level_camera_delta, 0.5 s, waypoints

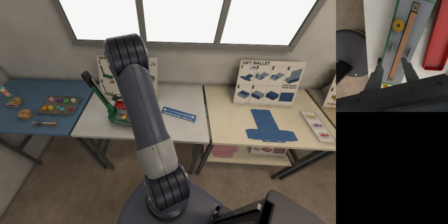R -190 681 548, 0 100 0, -30 0 95, 42. Base. Camera 1551, 0 77 64, 100 0 0

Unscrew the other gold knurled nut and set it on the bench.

R424503513501593501500 B500500500
